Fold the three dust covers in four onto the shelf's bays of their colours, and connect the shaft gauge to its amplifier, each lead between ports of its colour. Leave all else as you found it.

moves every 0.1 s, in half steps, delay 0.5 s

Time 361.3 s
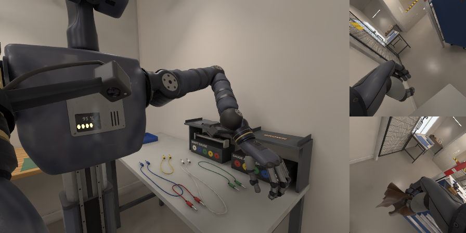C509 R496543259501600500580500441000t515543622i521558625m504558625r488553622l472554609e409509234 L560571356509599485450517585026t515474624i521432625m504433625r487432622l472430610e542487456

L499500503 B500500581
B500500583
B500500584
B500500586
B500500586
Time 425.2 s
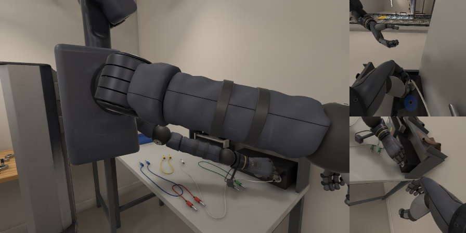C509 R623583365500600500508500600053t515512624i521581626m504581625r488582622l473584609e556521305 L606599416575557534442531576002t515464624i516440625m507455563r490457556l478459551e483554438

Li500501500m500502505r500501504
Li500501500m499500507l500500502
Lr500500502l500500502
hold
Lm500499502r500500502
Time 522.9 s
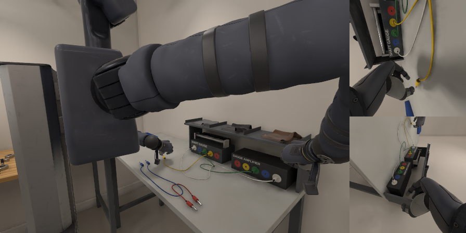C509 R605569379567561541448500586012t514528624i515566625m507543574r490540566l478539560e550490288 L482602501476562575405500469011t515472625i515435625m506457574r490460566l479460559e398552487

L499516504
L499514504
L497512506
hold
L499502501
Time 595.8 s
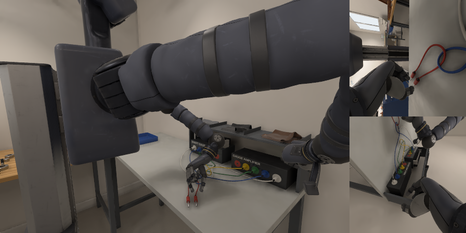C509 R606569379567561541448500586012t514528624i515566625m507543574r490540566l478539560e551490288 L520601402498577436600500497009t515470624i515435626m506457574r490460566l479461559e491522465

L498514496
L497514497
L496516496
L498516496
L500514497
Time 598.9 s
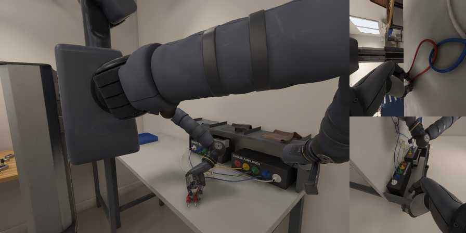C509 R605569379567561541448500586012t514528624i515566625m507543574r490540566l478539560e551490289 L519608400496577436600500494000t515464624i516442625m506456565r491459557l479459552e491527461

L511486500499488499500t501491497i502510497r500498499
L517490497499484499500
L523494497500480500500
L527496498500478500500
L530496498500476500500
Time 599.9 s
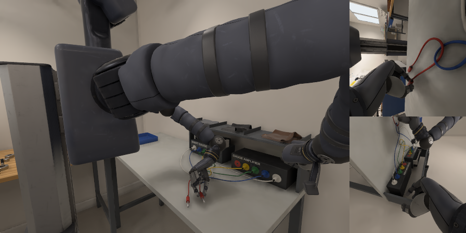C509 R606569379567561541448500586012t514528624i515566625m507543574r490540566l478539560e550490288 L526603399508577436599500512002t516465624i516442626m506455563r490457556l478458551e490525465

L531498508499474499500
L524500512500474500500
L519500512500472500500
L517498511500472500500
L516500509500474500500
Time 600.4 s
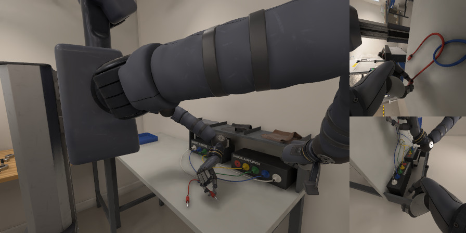C509 R606569379567561541448500586012t514528624i515566625m507543574r490540566l478539560e550490288 L536602399522577440594500535002t516465624i516442626m506455563r490457556l478458551e490525465

L516500512501472499500
L514502511499472499500e486492523
L514502511499474499500e486492520
L513502510500474500500
L514500511500474500500t499491497
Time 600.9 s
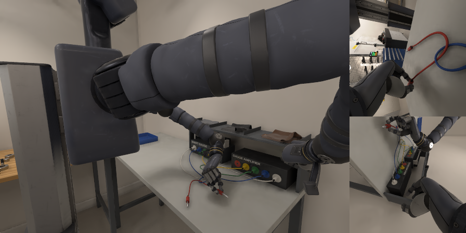C509 R605569379567561541448500586012t514528624i515566625m507543574r490540566l478539560e550490288 L543602402536577447582500557002t516465624i516442626m506455563r490457556l478458551e486526470

L513502510500474500500
L512504511500474500500
L510504510500476500500
L512502508500476500500
L513502507500476497500
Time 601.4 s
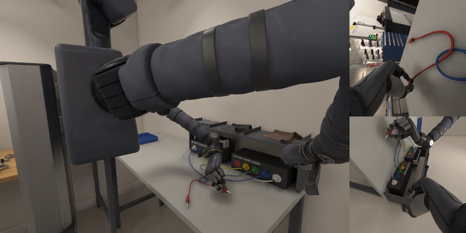C509 R605569379567561541448500586012t514528624i515566625m507543574r490540566l478539560e550490288 L548603406549577458565500576002t516465624i516442626m506455563r490457556l478458551e483524475

L511500505500476497500
L511502505500478500500t501490497
L510502507500480500500
L510506507500482500500
L509506508500486500500
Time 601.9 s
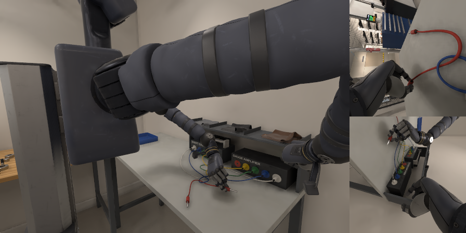C509 R606569379567561541448500586012t514528624i515566625m507543574r490540566l478539560e550490288 L552603409557577471546500589002t515465624i516442626m506455563r490457556l478458551e480524479

L509512508500492500500
L507518510500496500500
L504516507
L502508504
hold
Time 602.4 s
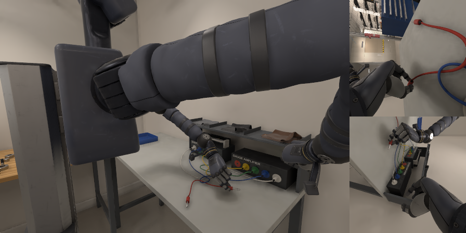C509 R606569379567561541448500586012t514528624i515566625m507543574r490540566l478539560e550490288 L555604411562577482528500596002t515465624i516442626m506455563r490457556l478458551e480523479

hold
Lt501493498i501507498
Lt500498499i500502499
Lt500501500i500499500
Lt500502500i500498500
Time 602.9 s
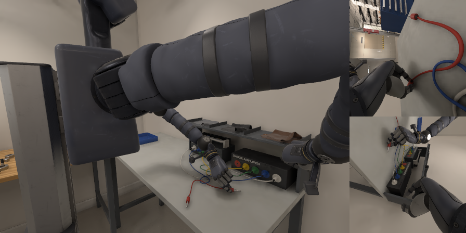C509 R606569379567561541448500586012t514528624i515566625m507543574r490540566l478539560e550490288 L556608412562577484526500597002t515465624i516442626m506455563r490457556l478458551e479526479

Lt500503500i500497500
Lt500504500i499495500m500500501
Li499495500m500499503r500501502l500500503
Lm500502507r500502506l500501504
Lt500501500m500502508r500502504l501503506
Lr500502506l500502503
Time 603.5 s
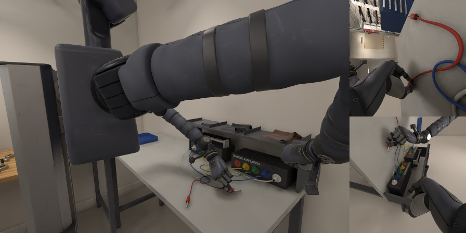C509 R606569379567561541448500586012t514528624i515566625m507543574r490540566l478539560e550490288 L556608412562577484526500597005t515467624i516440626m506455563r490457556l478458551e479526479

Lr500501505
Lm500500502l500500502
Lm500500502r500500502
Lr500500501
Lm500500501l501500501
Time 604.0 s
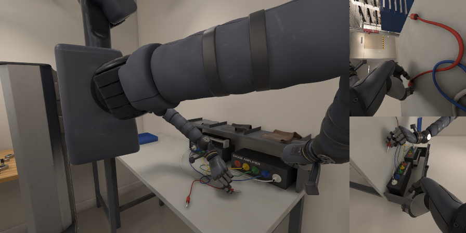C509 R606569379567561541448500586012t514528624i515566625m507543574r490540566l478539560e550490288 L556608412562577484526500597010t515471624i515434626m507456571r490459561l478460556e479526479

L500496500
L499480501
L494466503l500501501
L490466502
L489472500500504500500
L487480499499514499500
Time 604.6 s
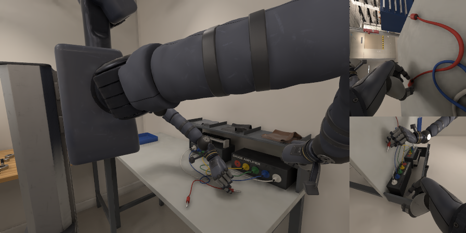C509 R606569379567561541448500586012t514528624i515566625m507543574r490540566l478539560e550490288 L556608412562577484526500597011t515471624i515434626m507457574r490460566l478460559e479526479

L486488498499520499500
L483492495497524497500
L481492493497526497500
L479492494499526499500
L477490492499528499500
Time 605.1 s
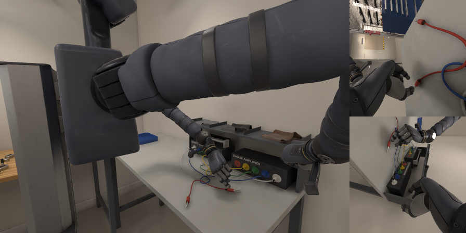C509 R605569379567561541448500586012t514528624i515566625m507543574r490540566l478539560e550490288 L554600413562576481530500595011t515471624i515434626m507457574r490460566l478461560e479520482

L474492489497528497500
L473494485497528497500
L473494485497530497500
L471496484497530497500
L470496485497530497500
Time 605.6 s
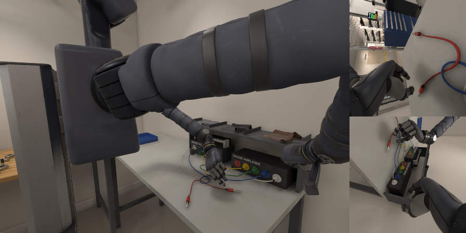C509 R605569379567561541448500586012t514528624i515566625m507543574r490540566l478539560e550490288 L548597410557575465551501586011t515471624i515434626m507457574r490460566l478461560e478521482

L470494488497530497500
L471496489498530496500
L473500488500530497500
L473500488499530499500
L474500489496530499500
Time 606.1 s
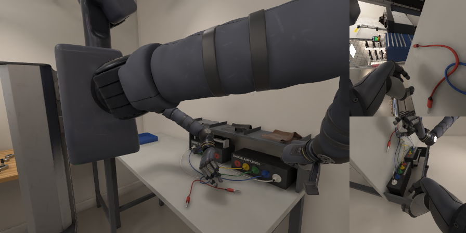C509 R606569379567561541448500586012t514528624i515566625m507543574r490540566l478539560e550490288 L540596406547572449573501569011t515471624i515434626m507457574r490460566l478461560e478523481

L473502491496530499500
L471502492496530499500
L472504495497530500500
L473506497497528500500
L476508496496528499500
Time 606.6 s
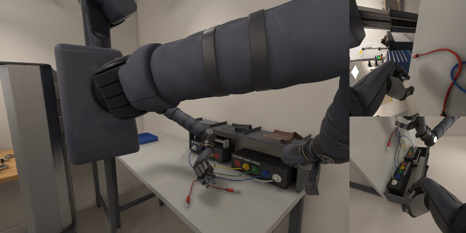C509 R606569379567561541448500586012t514528624i515566625m507543574r490540566l478539560e550490288 L532595402533569436589500546011t515471624i515434626m507457574r490460566l478461560e481524478

L476510499494528500500
L475514501496526502500
L475514501497526500500
L475514501497524500500
L475514501497524500500
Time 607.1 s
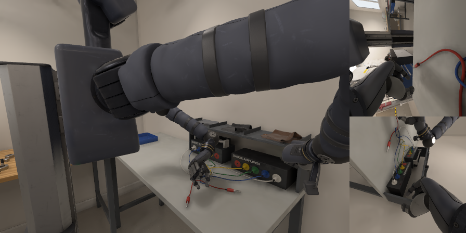C509 R606569379567561541448500586012t514528624i515566625m507543574r490540566l478539560e550490288 L524596401515566427598500520011t515471624i515434626m507457574r490460566l478461560e484525474

L476514505497522500500
L477512503496522499500
L480512503497520500500e508500486
L483510503499516499500
L492504503500510500500
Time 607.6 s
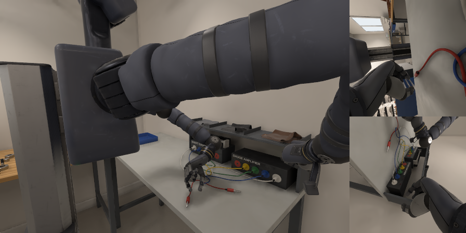C509 R606569379567561541448500586012t514528624i515566625m507543574r490540566l478539560e550490288 L517600401497564423600501497011t515471624i515434626m507457574r490460566l478461560e486528469

L497500500500504500500
hold
hold
hold
hold
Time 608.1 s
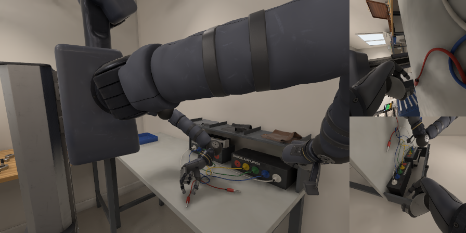C509 R606569379567562541448500586012t514528624i515566625m507543574r490540566l478539560e550490288 L512603402485562423598500481011t515471624i515434626m507457574r490460566l478461560e488529466

hold
L499502499
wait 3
L500504500
L500510497
L498514496
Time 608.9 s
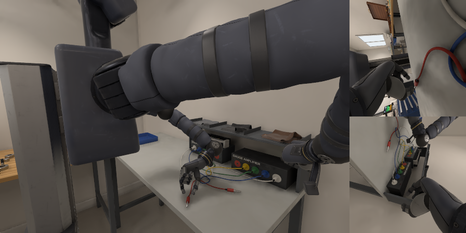C509 R606569379567561541448500586012t514528624i515566625m507543574r490540566l478539560e550490288 L512603402485562423598500481011t515471624i515434626m507457574r490460566l478461560e488529466

L500516494
L501518496
L498518496
L500516497
L498514496
hold
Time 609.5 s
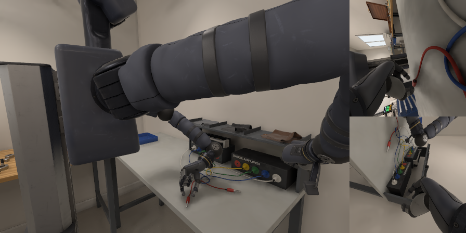C509 R605569379567561541448500586012t514528624i515566625m507543574r490540566l478539560e550490288 L512605401485562423598500481011t515471624i515434626m507457574r490460566l478461560e488531464

L499506499
hold
Lt501501501
hold
hold
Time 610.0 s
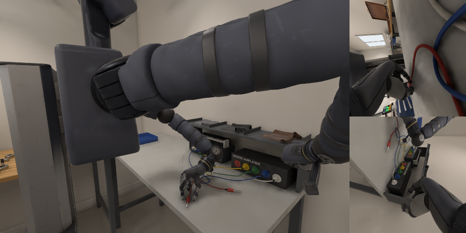C509 R605569379567561541448500586012t514528624i515566625m507543574r490540566l478539560e550490288 L512609400485562423598500480010t514471624i515435626m507457574r490460566l478461560e488533462

Lt501496500i501505500
Lt501494500i501506500
Lt501493500i501506500
Lt501494500i501508500
Lt501494499i501509499
Lt500494500i501510499
Lt501494498i502512497
Lt502484494i504522492m500500498r500500498l501499498
Lt504474488i506531485m500500497r500500497
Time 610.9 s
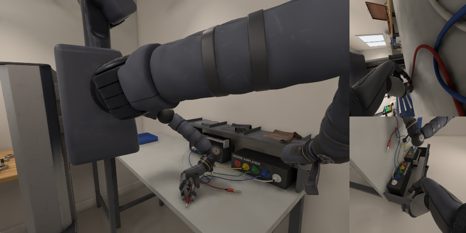C509 R605569379567561541448500586012t514528624i515566625m507543574r490540566l478539560e550490288 L511609400484562423598500480003t514465625i515437627m507457574r490460566l478461560e488533462

Lt504472487i507533484m500500497r500500497l501500497
Lm500500497r500500497l500500497
L504504498t503473488m500500497r500500497
L501492499m500500497r500500497l500500498
L500478500m500500497r500500497l501499498
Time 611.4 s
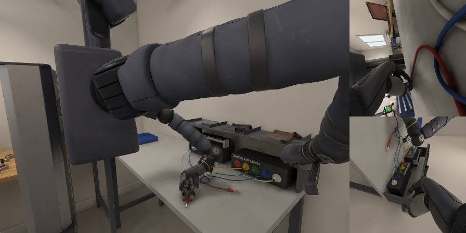C509 R605569379567561541448500586012t514528624i515566625m507543574r490540566l478539560e550490288 L511609400484561423598501480000t515462624i515440627m507456572r490460564l479460558e488534462

L497470503t503476490i506530487m500500497l501499498
L495472506500496500500t502484494i504522492m500500497r500499497l500499498
R497500503 L490478507500490500500t501488496i503519494m500500497l500500498
R500500503 L490484510500486500500l500499498
L490486513500482500500t502486495m500499498r499499499l500499499
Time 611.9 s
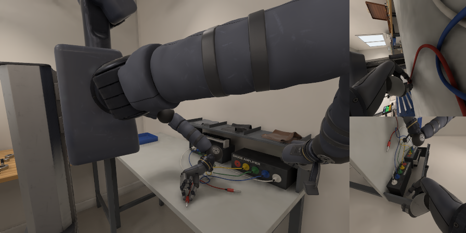C509 R606569379567562541448500586012t514528624i515566625m507543574r490540566l478539560e550490288 L511607400485562423598500480000t515462624i515440627m507456568r490460560l479460554e488532464

R500500500 L490486513501480501500t502485495i503517494
L489486517501480501500
R499500499 L491486519500482500500t502484495r500498499
L491488521501480499500
L491488524503480500500
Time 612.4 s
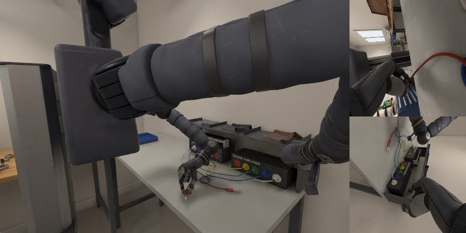C509 R606569379567561541448500586012t514528624i515566625m507543574r490540566l478539560e551490289 L510601402492562422600500490001t514464625i515441627m507456563r490459557l479459551e484528472

L491490527501480501500
L489490529500478500500e464484538
L489490529500478500500
L491490530501478501500
L494492530501478501500
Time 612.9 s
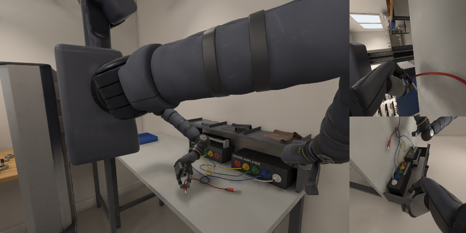C509 R606569379567561541448500586012t514528624i515566625m507543574r490540566l478539560e551490289 L508598407507564423600500509001t515464625i516441627m507455563r490457556l478458551e476525483

L495494528503476500500
L498496526501476499500
L498496523500476500500
L499494518499476501500
L500492517499476501500
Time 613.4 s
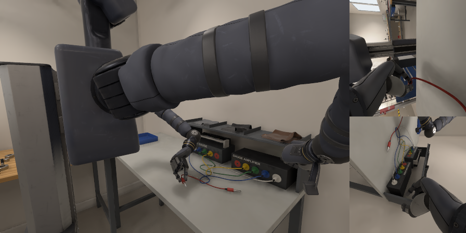C509 R605569379567561541448500586012t514528624i515566625m507543574r490540566l478539560e551490289 L506595415522565427596500529001t515464625i516441627m507455563r490457556l478458551e466521492

L503492517499476501500
L508494518497476503500
L509494520496476502500
L510492521496474502500
L509492522496474502500
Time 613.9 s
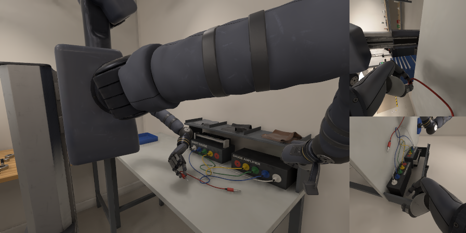C509 R605569379567561541448500586012t514528624i515566625m507543574r490540566l478539560e551490289 L507594421538565434587500550001t515464625i516441627m507455563r490457556l478458551e455520499

L510492521496474502500
L510494521497474500500
L513494521497474500500
L513494521496474502500
L516494521496474502500t503484494i502516494
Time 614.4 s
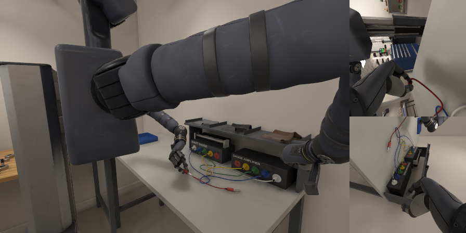C509 R606569379567561541448500586012t514528624i515566625m507543574r490540566l478539560e551490289 L510592427551564443573504569001t515464625i516441627m507455563r490457556l478458551e446519502

L518494522496474502500
L519494521497474503500
L519494521497476503500
L520494519497476500500
L522498521497474500500
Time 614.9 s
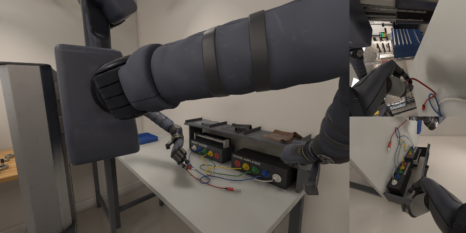C509 R606569379567561541448500586012t514528624i515566625m507543574r490540566l478539560e551490289 L513590432562563453556507583001t515464625i516441627m507455563r490457556l478458551e440520504

L523500519496474502500
L525500518496474502500
L526500519497474500500
L525500518497474500500
L525500518496476499500
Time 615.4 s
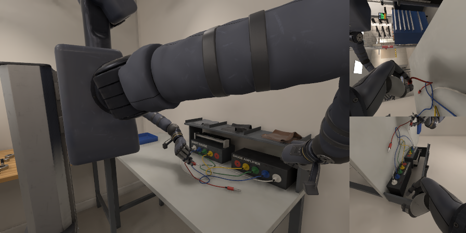C509 R606569379567561541448500586012t514528624i515566625m507543574r490540566l478539560e551490289 L520589439571563468533511594001t515464624i515441627m507455563r490457556l478458551e434520505

L529500513496476499500
L533500512496476499500
L540500507494476497500
L543502504496476496500
L544502503497476497500
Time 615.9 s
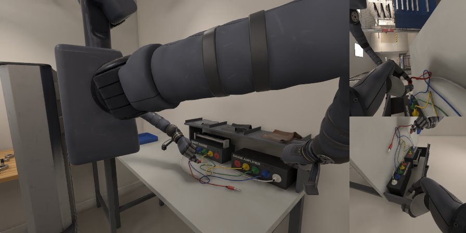C509 R606569379567561541448500586012t514528624i515566625m507543574r490540566l478539560e551490289 L527589444576563483510514598001t515464624i515441627m507455563r490457556l478458551e432523505

L544502503497476497500t502481494i503519493
L545502502494476497500t502484495i503516494
L547500500494478497500t502481494i503519493
L547502497497478497500t502483494i503517494
L545506499497478497500t502484495i503516495
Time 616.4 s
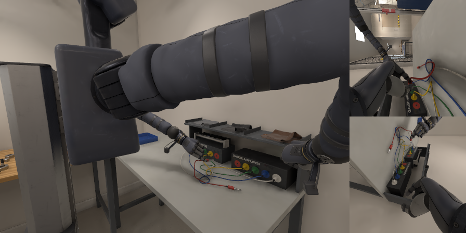C509 R605569379567562541448500586012t514528624i515566625m507543574r490540566l478539560e551490289 L538589447579561498488518598001t515464624i515441627m507455563r490457556l478458551e434528503

L542504499497478497500t502483494i503518494
L541502497497480497500t502484495i503517494
L537500499496480496500
L534502499494480497500
L530504501496482499500i502516494
